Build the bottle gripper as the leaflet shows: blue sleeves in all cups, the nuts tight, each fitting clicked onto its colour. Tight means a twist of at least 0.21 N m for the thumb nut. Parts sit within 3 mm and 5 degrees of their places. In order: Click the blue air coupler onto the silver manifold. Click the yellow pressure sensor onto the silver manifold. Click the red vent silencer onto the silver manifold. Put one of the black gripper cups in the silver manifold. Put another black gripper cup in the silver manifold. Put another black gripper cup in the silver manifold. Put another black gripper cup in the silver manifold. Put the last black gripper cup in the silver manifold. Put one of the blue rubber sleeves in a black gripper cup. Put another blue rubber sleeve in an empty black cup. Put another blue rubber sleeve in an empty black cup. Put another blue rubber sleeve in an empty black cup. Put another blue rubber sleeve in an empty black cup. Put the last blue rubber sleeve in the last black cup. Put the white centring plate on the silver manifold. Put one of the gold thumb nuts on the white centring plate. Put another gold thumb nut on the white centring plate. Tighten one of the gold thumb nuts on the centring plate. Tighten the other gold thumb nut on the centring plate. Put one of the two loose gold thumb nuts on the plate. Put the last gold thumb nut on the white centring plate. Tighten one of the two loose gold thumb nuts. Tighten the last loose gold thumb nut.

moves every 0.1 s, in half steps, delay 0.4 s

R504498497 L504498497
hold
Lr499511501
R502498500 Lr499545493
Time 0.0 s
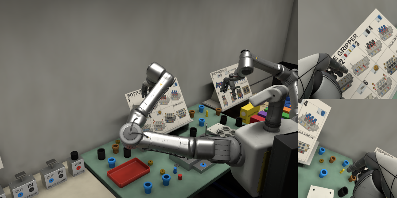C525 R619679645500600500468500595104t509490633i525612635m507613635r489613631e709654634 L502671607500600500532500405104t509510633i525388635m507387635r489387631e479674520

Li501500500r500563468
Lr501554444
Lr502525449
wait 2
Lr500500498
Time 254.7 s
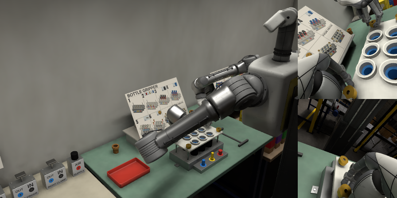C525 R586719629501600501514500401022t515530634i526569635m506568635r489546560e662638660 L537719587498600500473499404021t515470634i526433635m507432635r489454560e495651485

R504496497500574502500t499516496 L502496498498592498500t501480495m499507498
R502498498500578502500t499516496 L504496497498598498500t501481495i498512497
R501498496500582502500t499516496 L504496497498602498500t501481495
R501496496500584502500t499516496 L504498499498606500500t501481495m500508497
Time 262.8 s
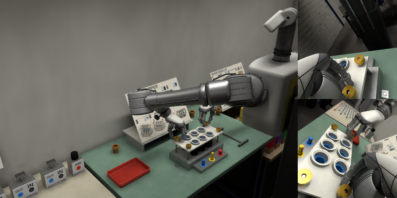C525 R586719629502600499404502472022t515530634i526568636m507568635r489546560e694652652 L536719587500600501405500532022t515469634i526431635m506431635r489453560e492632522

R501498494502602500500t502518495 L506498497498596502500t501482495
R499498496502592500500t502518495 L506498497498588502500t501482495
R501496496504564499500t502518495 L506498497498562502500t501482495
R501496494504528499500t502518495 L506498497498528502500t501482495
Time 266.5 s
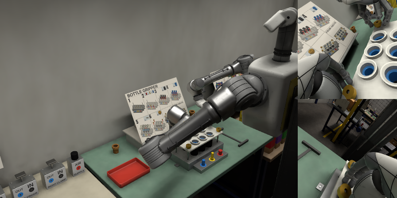C525 R586719629499600499576500435032t515527634i526575635m507575635r489543571e642636657 L537719587502600499517499402032t515473634i525425635m507425635r489457571e511675479

hold
R502498500500502500500t501503500i500497500m500497500 L502498500t501496500i500502500m499503500
R504500499500504500500t501507500i500494500m500494500 L502498500500504500500t501493500i500506500m499506500
Rt502509500i500491500m500491500 Lt501494500i500509500m500509500
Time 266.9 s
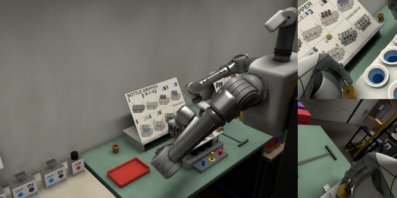C525 R586719629500600500589500455032t515527634i526575635m507575635r489543571e638635656 L537719587500600500540500408032t515473634i525425635m507425635r489457571e516680481

R502498498500504500500t500499500i500495500m500495500 L502498500500506500500t500500499i500510500m500505500
R502498498500508500500t500502500i500499500m500499500 L502498500500508500500t500495499i500500499m500501499
R502500500500514500500t501509497i499496498m500498498r500500499 L502500500500512500500t501487496i499501498m500503497r500500498
R502498500500524500500t502517496i499494498m500495497r500500497 L502498498500522500500t502480495i499503498m500506497r500500497
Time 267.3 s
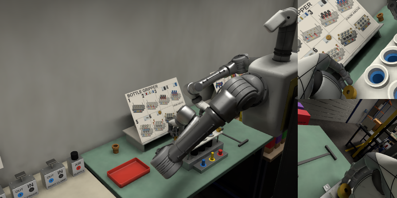C525 R586719629500600500589500454025t515530635i526571635m507571635r489543571e638635656 L537719587500600500539500408025t515470635i526428635m507429635r489457571e516680481

R502498498500538500500t502520494i498491497m499492496 L502498500500536500500t502484496m500505498r500500497
R504498499500564502500t502519494m499492497r500500497 L502498502500564500500t501484496i499506499m500506498r500500497
R504498499500590502500t502518495r500500497e565506517 L502498502502588500500t501483495m500507497r500500497
R504498499500602500500t502518495r500500497 L504498501502598500500t501483495r500500497
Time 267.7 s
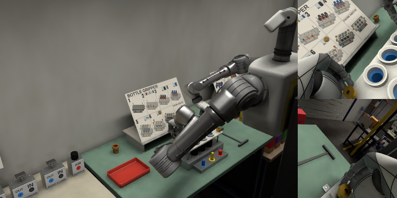C525 R586719629500600500585500447023t515530634i526570635m507570635r489543570e640636656 L537719587500600500531500405023t515469634i526430635m507430635r489456570e513677480

R504498499498604500500t502518495m500495499r500501497 L504496499500600498500t501483495m500506498r500499497
R506498499498602502500t502518495r500501497e593504511 L502496500500600498500t501483495r500499497
R506498499498600502500t502519495r500501497 L502498502500598498500t501483495r500499497
R506498499498602502500t501519495r500501497 L502498502500596498500t501483495r500499497
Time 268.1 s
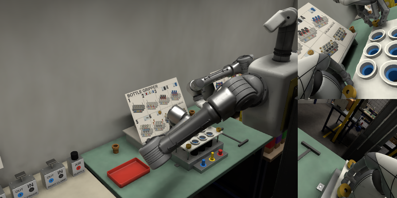C525 R586719629500600501546501411021t515531634i526570635m506567634r489544566e653637659 L537720587499600500480499402022t515469634i525431635m507430634r489456566e499658482

R506498499500604502500t501519495 L502496502500598498500t501483495e500468597
R506500497500602502500t501518495r500501498 L504496501498600498500t501483495r500499498
R503498493501600504500t501518494i499490497m500494497r500501499e594560466 L506496501498600498500t501484495r500499499
R503498493501600504500t501518494r500501499 L506496501498600498500t501484495
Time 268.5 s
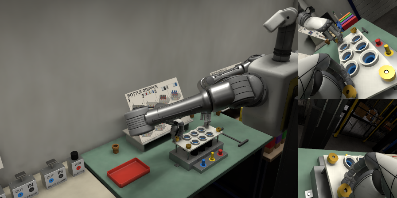C525 R586719629501600501472501404022t515531634i525570635m506567635r489545562e673637661 L536720587498600500420499440022t515468634i526430635m507430634r489455562e488633500

R505498493501604504500t501518495i499491498e576622424 L506496499498600500500t501484495r500499500
R503498493501606504500t501518495 L506498499498602500500t501483495
R501498494503606504500t501518495 L506498499498602500500t501483495e538496595
R501498492502606502500t501518494m501495498 L506496499498602502500t501483495
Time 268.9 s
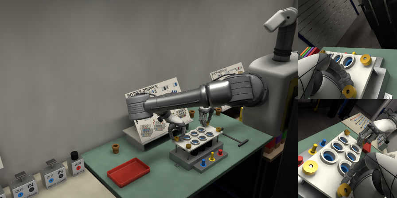C525 R586720629502600500414502449021t515531634i526570635m506567635r489546560e692648655 L536720587500600501400500509022t515468634i526430635m507430635r489454560e492634518

R499498494502604502500t501518494 L506498497498602502500t501483495
R499498494502598500500t501518494 L506498497498596502500t501484495e533492562
R499496494504588499500t501518494 L506496497500586502500t501483495
R499496494504558497500t501518495 L506498497500556500500t501483495
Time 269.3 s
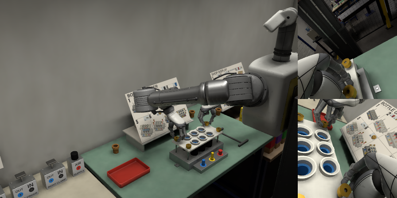C525 R587720629501600499403501524021t515531634i526570636m506568634r489546560e698674635 L536719587501600501433500574022t515468634i526430635m507430635r489453560e498633535

R499496494502524498500t501518495 L506498497498522500500t501484496i499506498
Rt501518495 Lt501484496
R499496496502500500500t501518495 Lt501484496
Rt501518495 Lt501484495
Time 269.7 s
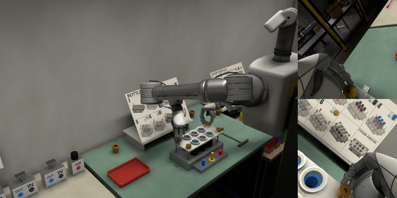C525 R587720629499600499439500579022t515531634i526570636m507568634r489546560e688691618 L536719587500600501492499600022t516468634i526430635m507430635r489453560e503632544

Rt501515496i498492498m500495499 Lt501487496i499506498
R499496494500498500500t500506498i499497499m500498499 Lt500494498i500502499m500502499
R499498494500496500500t500499500i500501500m500500499 L506498497500498500500t500501500i500499500m500499500
R499498494500492500500m500500499 L504498497500494500500
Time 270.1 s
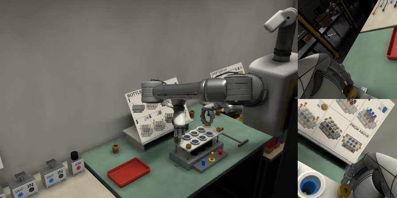C525 R587720629500600499443500582022t515531634i526570636m507568634r489546560e687692617 L536719587500600500496500600022t516468634i526430635m507430635r489453560e503632545

R499496494502486500500m500501500 L504498497500488500500i500499500m500499500
R499498496502478500500t500499500i500501500 L502498498500478500500t500501500i500499500m500499500
R499498496500466500500t500498500i500502500m500502500 L502498498500468500500t500502500i500498500m500498500
R500498498500440500500t499496500i500504500m500503500e541444561 L500498498502444500500t500503500i499497500m500498500
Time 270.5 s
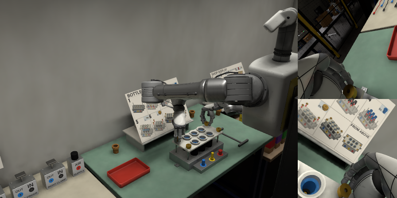C525 R587719629500600499441500581025t515530634i526571636m507570634r489546560e687691618 L537719587500600500494500600025t515470634i526428635m507429635r489453560e503632545

R500498498500412500500m500504500 L500498498502418500500i500498500e478506459
R502498500498398500500t500498500i500502500m500502500 L497498496500402500500t500502500i499500500m500499500r500501502
R502496500496394501500r500498505 L497500496500398498500i500501500m500499500r500502505
R500496498496392503500i499499500 L497498496502398498500r500503507e466506424
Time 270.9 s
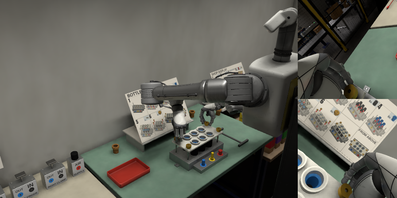C525 R587720629501600501421500561029t515528634i526574636m507573635r489546560e693685625 L537719587500600500468500595029t515472634i526426635m507427635r489453560e502633541

R500496500496394503500r500500507 L497498496502400500500r500502507
R500494502498396500500r500499506 L499498494502400498500i500499500r500501506
R501494504498398500500r500499505e412390564 L499498494502402498500e473494411
R500494502498398500500r500499504 L499498496502402500500
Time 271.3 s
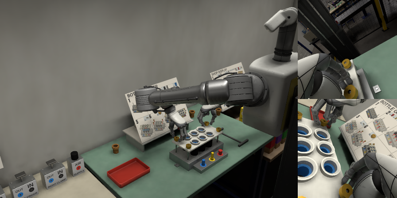C525 R587720628501600501401501488033t515526634i526576636m507575635r489545564e697660646 L537719587499600499413500548031t515473634i526426635m507426635r489455565e495634527

R500494498498396498500 L499498496502400500500r500500501
R499494496498394498500 L503498495504400499500e496526406
R497494494498396498500 L505496495504402499500e515570397
R497496494497396496500 L507498495504402499500
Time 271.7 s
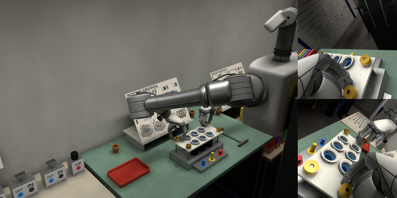C525 R587720629500600502437501423033t515526634i525575636m507575635r489544570e682638660 L536720587499600498403499477032t515473634i526425635m507426635r489456571e489633509

R499496496499394496500 L506498497504400501500
R500496498502392498500 L504498499504398501500
R502498500502392498500 L502498500504398501500
R502500498502398498500e410492479 L502498500503402504500
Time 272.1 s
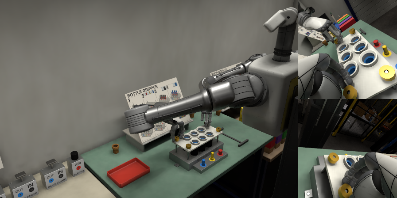C525 R587720629499600500508500400033t515526634i525575636m507575635r489544571e661636661 L537719587500600498443498418032t515473634i526425635m507426635r489456571e492644489

R502498498502406498500 L504498499503410504500
R500498500504434497500 L504498499503436504500
R502498500504470497500 L504498499501470504500
hold
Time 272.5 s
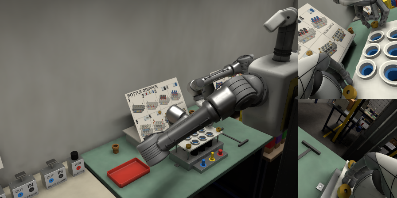C525 R586720629499600499576500435033t515526634i525575636m507575635r489544571e643636657 L537719587502600499513499401032t515473634i526425635m507426635r489456571e507670479

R502498500
R502498500500500500500
hold
Rt500502500i500496500m500499501 Lt500498500i500501500m500501500
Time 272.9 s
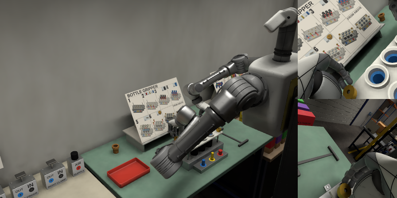C525 R586719629500600500592500460033t515526634i525575636m507575635r489544571e637635656 L537719587501600500541500409032t515473634i526425635m507426635r489456571e516680481

Rt501506500i500493499m500495500 L502498500500502500500t501495500i500504500m500505500
R502500500500502500500t501509500m500492500 L500500500500504500500t501492500i500508500m500508500
R502500500500504500500t502510500i500499500m500495500 L500500500500504500500t501491500i500510500m500510500
R502498498500506500500t500499500 L502500500500504500500t500499500i500499500m499500500
R504500499500510500500t500506498i499495499m500498499r500500499 L502500500500508500500t501492497i499500499m500502498r500500499
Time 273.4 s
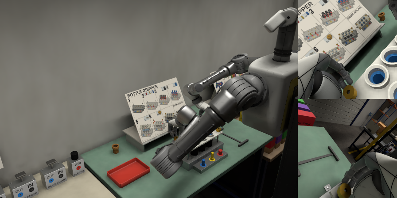C525 R586719629500600500592500460028t515528634i526572636m507573635r489544571e637635656 L537719587500600500541500409029t515472634i526426635m507427635r489456571e516680481

R504500499500514500500t501513496i499492498m499494497r500500497 L502500500500514500500t501485495i499502498m500504497r500500497
R502500500500524500500t501513496 L502498500500524500500t502482494i499506498m500507497
R502500500500540500500t501515496r500500497 L502498500500538500500t501484495r500500497
R504498499500568500500t501516495i499492497r500500497 L502498502500566500500t501483495i499506498m500508497r500500497
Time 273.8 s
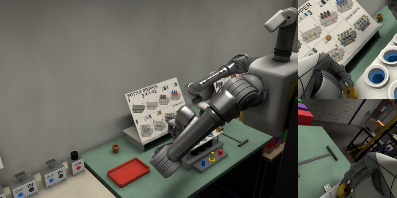C525 R586719629500600500590500456024t515530635i526571636m507570636r489544571e638635656 L537719587500600500537500407024t515470635i526430635m507430635r489456571e515679481

R504498499500594502500t501517495i499491497m500495498r500500497e563506517 L504498501500590500500t501484496r500500497
R504498499500606502500t501517495r500500497 L504498499502600498500t501483496i499506499r500500497
R504498499498608502500t501518495i498492498m500496499r500501497 L504498499502602498500t501483495i499505499r500499497
R506498499498606502500t501518495r500501497e595502512 L504496499500598498500t501482495m499507498r500499497
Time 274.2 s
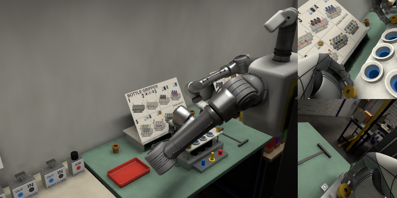C525 R586719629501600501572500430022t515531634i526570635m506567634r489544567e643637657 L537720587499600499507499400022t515469634i525431634m507430635r489456567e507670480

R506498499498600502500t501517495m500497499r500501497 L502498500500594498500t501483495r500499497
R506498499498600502500t501518495r500501497 L502498500500592498500t501483495e480424600
R506498499500602502500t501518495 L502498500500596498500t501483495r500499498
R505500495500604502500t501517495r500501499e595516488 L504498501498598498500t501483496
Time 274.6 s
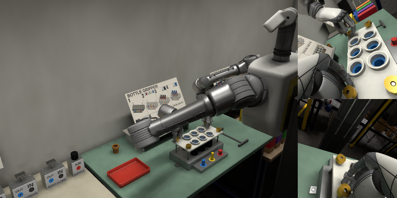C525 R586720629501600501501501400021t515531634i526569635m506567634r489545563e662637661 L536720587499600500438499422022t515469634i525431635m507431634r489456563e491642490

R505498493499602504500t501517495i499490497e598560465 L504498501498598498500t501484495r500498499
R505498493499604504500t501516495 L506498501498600498500t500484495
R503498491501606504500t501517495 L506498499498602500500t500484495
R503498491503608504500t501517495 L506498499498602500500t500483495
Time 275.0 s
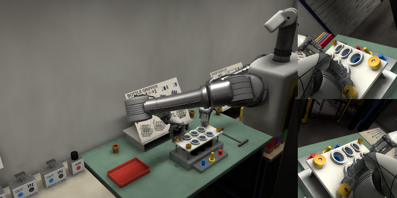C525 R586720629502600501432502426021t515531634i526570635m506567634r489546561e681638660 L536720587499600501402499480022t515469634i525430635m506431635r489455561e489632509

R501498492503610504500t501517495 L506498499498602500500t500483495e538498595
R501498492502610502500t501517495 L506498499498604502500t500483495
R499496492502608502500t500517495 L506498499498604502500t500483495
R499496492502602502500t500517495 L506498497498598502500t500483495e536492565
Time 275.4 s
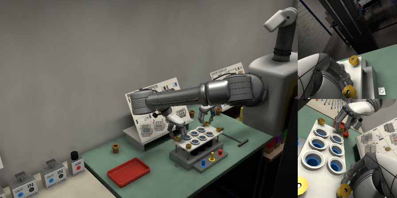C525 R587720630501600499400501495021t515531634i526570635m506567634r489546561e698660646 L536720587500600501414500551022t515469634i525430635m506431635r489453560e495634527

R499496492502594500500t500517495 L506498497500588500500t500483495
R497496494504564497500t500517495 L506498497500560500500t500483495
R497496494504528497500t500517495 Lt499484495
Rt500517495 Lt499484495
